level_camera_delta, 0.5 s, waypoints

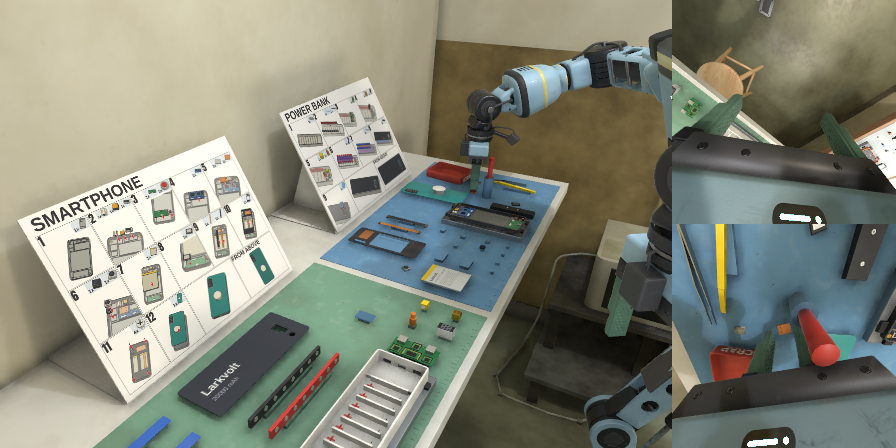R 369 567 1324, 0 100 -1, -23 0 -97, 28. L 317 377 416, 0 100 0, 8 0 -100, 110. Base. Camera 1418, 0 46 89, 100 0 0

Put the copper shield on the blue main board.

R499516500500500500500 L500500500 B500500500
